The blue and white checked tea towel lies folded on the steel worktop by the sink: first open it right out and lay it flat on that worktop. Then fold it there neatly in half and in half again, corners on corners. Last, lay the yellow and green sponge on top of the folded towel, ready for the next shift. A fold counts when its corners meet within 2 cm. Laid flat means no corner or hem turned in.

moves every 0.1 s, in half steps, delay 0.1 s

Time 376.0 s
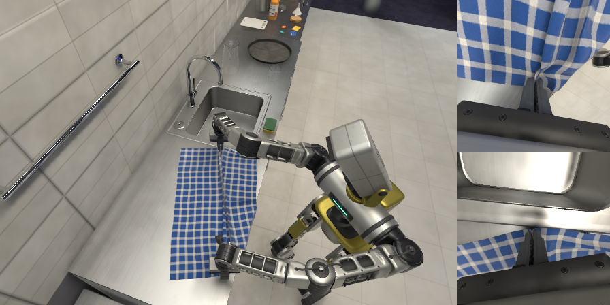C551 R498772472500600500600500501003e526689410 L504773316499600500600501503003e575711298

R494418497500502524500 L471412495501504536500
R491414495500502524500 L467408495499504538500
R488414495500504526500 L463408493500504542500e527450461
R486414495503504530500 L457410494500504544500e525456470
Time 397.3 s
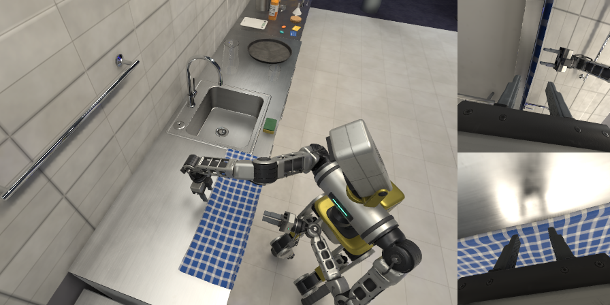C551 R486762397525597492531500595051e537687379 L548771376405502532498400500045e623779291

R513536493
R513542493
R512538495
R508532497
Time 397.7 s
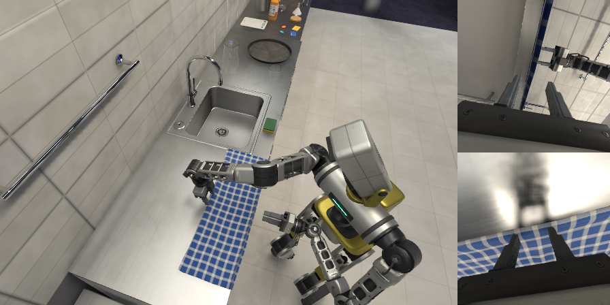C551 R488770395525597492532500595051e537689377 L547771376405502532498400500045e623779291

R504526500
R508514497500500500497
R514508495500500500496
R516508495
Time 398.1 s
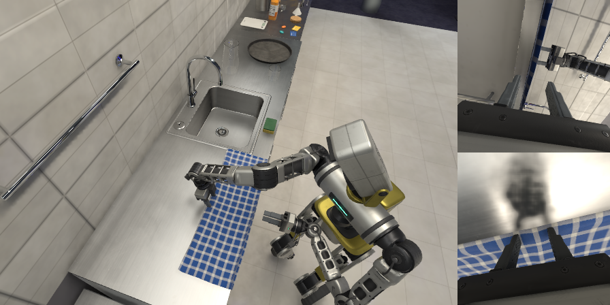C551 R490773395524597492531500595047e537691375 L548771376405501532498400500045e623779291

R516508495500500498503
R512508497
hold
hold
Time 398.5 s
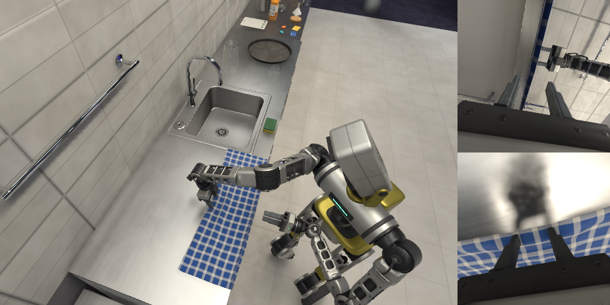C551 R492773394524597492531500595050e539689374 L548771376405502532498400500045e623779291

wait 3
L480506506494500478508
L465512511486500459514
L461514514484500455500
L465518513486500461500
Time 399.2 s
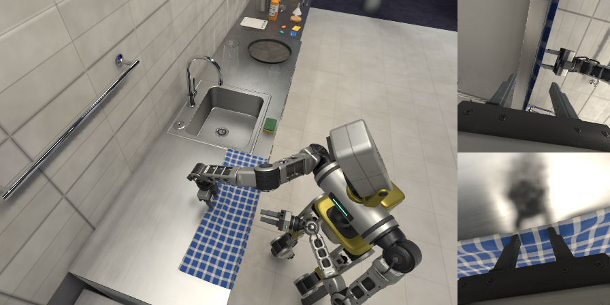C551 R492773394524597492531500595050e539689374 L544772377406517531483402505059e618778294

L469518513489500471500
L473514510494500482500
L482508506497500490500
hold
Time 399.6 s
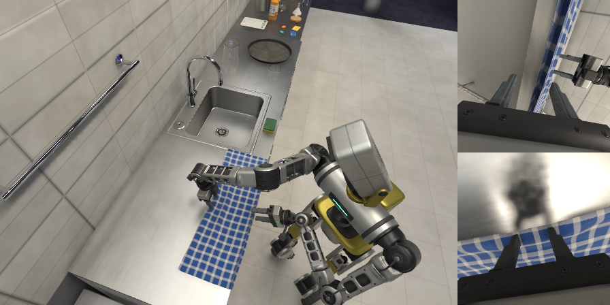C551 R492773394524597492531500595050e539689374 L537776380413540528462408512059e608774299

hold
hold
L498512500
L496522500
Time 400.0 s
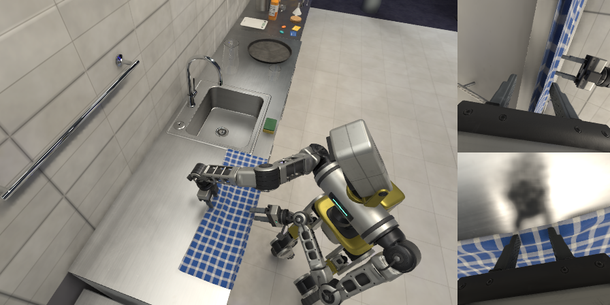C551 R492773394524597492531500595050e539689374 L536776380414541528461409513059e607774300

L494526501
L494524501
L502514500
L510506497500500500500
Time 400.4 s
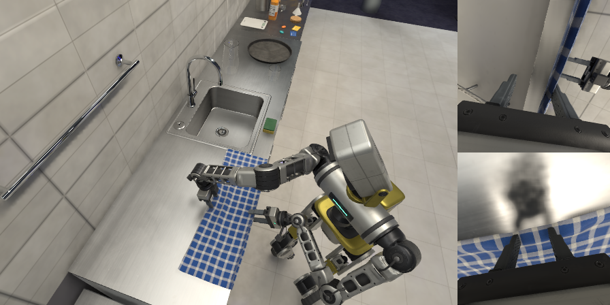C551 R492773394524597492531500595050e539689374 L535780380414541528461409513059e609774300

L512504497
L512504495
L508504497
hold
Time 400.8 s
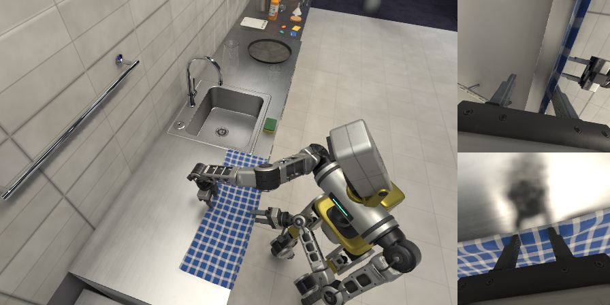C551 R492773394524597492531500595050e539689374 L537781380413540529462409513060e610775299

hold
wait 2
R502508500500500498490
R502508500500500498490
R502508500500500498496
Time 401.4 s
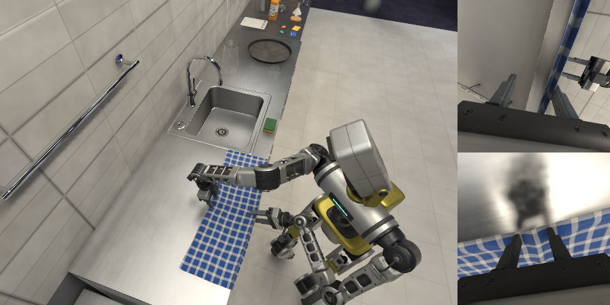C551 R492773394524597492531500595040e539689374 L538781380413540529462409513060e610775299

hold
hold
hold
R502508500500500500490
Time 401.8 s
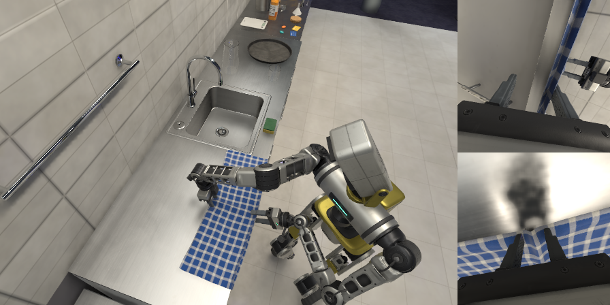C551 R492773394525597492531500595037e539690374 L538781380413540529462409513060e610775299

R502508500500500500490
R500508500500500498497
hold
R500508500500500500490
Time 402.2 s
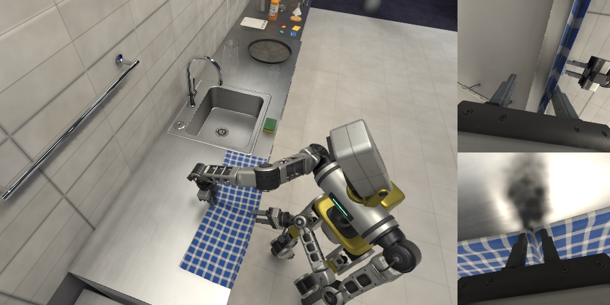C551 R492773394525597492531500595025e539690374 L538781380413540529462409513060e610775299

R500508500500500500490
R502508500500500500496
hold
R500508500500500498493 L500502498500500500491
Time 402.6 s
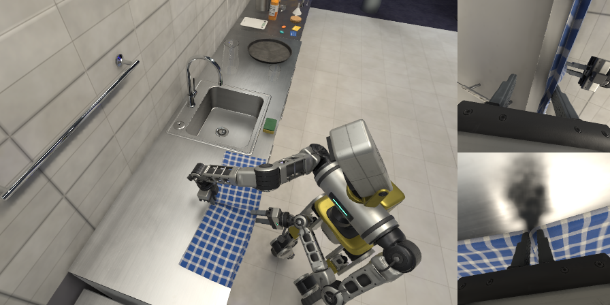C551 R492773394524597492531500595013e539689374 L538781380413540529462409513060e610775299

R500508500500500498493 L498488500505500514500e505502491
L494472501511500531480
L494466501516500549500
L498472498517498555472e540516494
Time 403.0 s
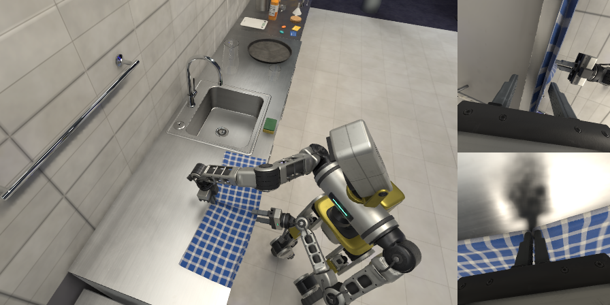C551 R492773394524597492531500595005e539690374 L537778380409529530473404509055e612776297

R500508500500500500490 L502484500511500537500e520506494
L502494502505502516486
hold
L498502500500500500493
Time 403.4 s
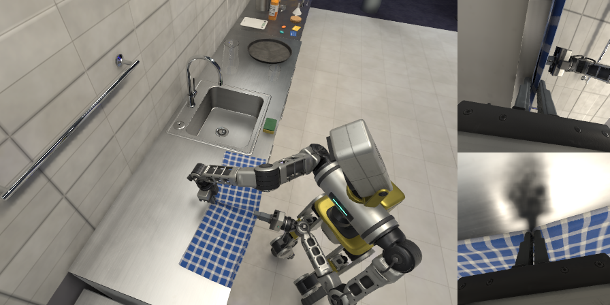C551 R492773394524597492531500595004e539689374 L537774380405500531500400500013e617778296

L498502500500500500493
hold
hold
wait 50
R496484498499504508500 L493474495500502498500
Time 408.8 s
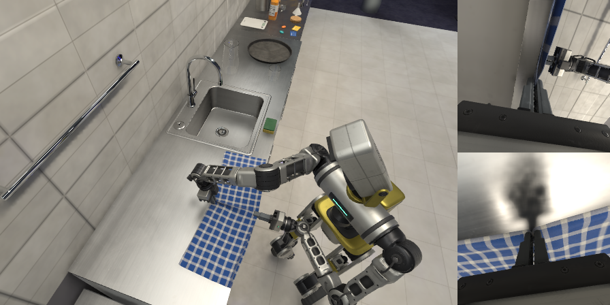C551 R492773394524597492531500595004e539689374 L537774380405500531500400500003e617778296

R491460493498506518500 L489448487
R487434487494506527500 L486426479500504500500
R482420482493508531500 L484416475500506500500e459464464
R478416474490508527500 L477412466500506500500
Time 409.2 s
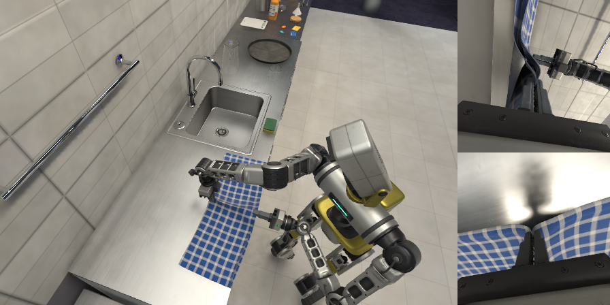C551 R490765392512599489534506594004e544683371 L535764377406501533499400500003e614775293

R473418466486508521500 L472416458500506500500
R470420460484506518500 L470418455500506500500
R468422457481506516500e519464514 L468420453
R468424453479506514500 L465422449500504502500
